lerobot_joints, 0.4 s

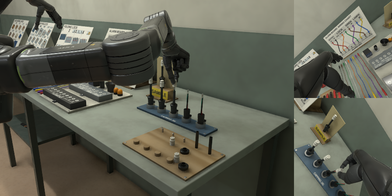R joints 114 60 -93 97 78 -66 21, 587 -312 950, 5 -13 -99, 96 29 1, 2, tips 15 35 124, 16 59 125, 7 45 62, -10 43 56, -22 42 51. L joints 114 71 -57 108 87 -103 35, 439 361 1104, 0 0 -100, -100 0 0, 96, tips 15 12 123, 21 -106 124, 4 -106 125, -13 -107 122, -28 -104 102. Torso joints 181. Base. Camera -113 -926 1197, 64 70 -32, 74 -68 0
{"right_j1.pos": 114.4, "right_j2.pos": 60.3, "right_j3.pos": -93.3, "right_j4.pos": 97.4, "right_j5.pos": 78.2, "right_j6.pos": -65.9, "right_j7.pos": 20.9, "right_grip.pos": 2, "right_thumb_x.pos": 15.4, "right_thumb_y.pos": 35.1, "right_thumb_z.pos": 124.5, "right_index_x.pos": 15.6, "right_index_y.pos": 59.2, "right_index_z.pos": 125.5, "right_middle_x.pos": 6.7, "right_middle_y.pos": 45.0, "right_middle_z.pos": 62.3, "right_ring_x.pos": -10.2, "right_ring_y.pos": 42.8, "right_ring_z.pos": 56.1, "right_little_x.pos": -22.0, "right_little_y.pos": 42.1, "right_little_z.pos": 50.6, "left_j1.pos": 113.8, "left_j2.pos": 71.2, "left_j3.pos": -56.6, "left_j4.pos": 108.5, "left_j5.pos": 86.8, "left_j6.pos": -103.5, "left_j7.pos": 34.8, "left_grip.pos": 100, "left_thumb_x.pos": 15.0, "left_thumb_y.pos": 12.0, "left_thumb_z.pos": 123.1, "left_index_x.pos": 21.1, "left_index_y.pos": -105.7, "left_index_z.pos": 124.2, "left_middle_x.pos": 4.0, "left_middle_y.pos": -106.2, "left_middle_z.pos": 125.3, "left_ring_x.pos": -12.6, "left_ring_y.pos": -106.9, "left_ring_z.pos": 121.5, "left_little_x.pos": -28.1, "left_little_y.pos": -104.4, "left_little_z.pos": 102.2, "t1.pos": 181.0, "forward.pos": 0.0, "left.pos": 0.0, "turn_left.pos": 0.0}

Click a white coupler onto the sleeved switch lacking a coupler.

{"right_j1.pos": 116.5, "right_j2.pos": 60.6, "right_j3.pos": -96.6, "right_j4.pos": 98.1, "right_j5.pos": 78.5, "right_j6.pos": -64.2, "right_j7.pos": 21.7, "right_grip.pos": 0, "right_thumb_x.pos": 16.9, "right_thumb_y.pos": 44.6, "right_thumb_z.pos": 121.1, "right_index_x.pos": 17.0, "right_index_y.pos": 49.5, "right_index_z.pos": 122.5, "right_middle_x.pos": 6.7, "right_middle_y.pos": 45.1, "right_middle_z.pos": 62.3, "right_ring_x.pos": -10.5, "right_ring_y.pos": 42.2, "right_ring_z.pos": 56.0, "right_little_x.pos": -21.6, "right_little_y.pos": 42.1, "right_little_z.pos": 50.4, "left_j1.pos": 114.5, "left_j2.pos": 70.9, "left_j3.pos": -56.3, "left_j4.pos": 108.2, "left_j5.pos": 87.0, "left_j6.pos": -104.1, "left_j7.pos": 34.8, "left_grip.pos": 100, "left_thumb_x.pos": 15.0, "left_thumb_y.pos": 12.0, "left_thumb_z.pos": 123.1, "left_index_x.pos": 21.1, "left_index_y.pos": -105.7, "left_index_z.pos": 124.2, "left_middle_x.pos": 4.0, "left_middle_y.pos": -106.2, "left_middle_z.pos": 125.3, "left_ring_x.pos": -12.6, "left_ring_y.pos": -106.9, "left_ring_z.pos": 121.5, "left_little_x.pos": -28.1, "left_little_y.pos": -104.4, "left_little_z.pos": 102.2, "t1.pos": 178.0, "forward.pos": 0.0, "left.pos": 0.1, "turn_left.pos": 0.0}
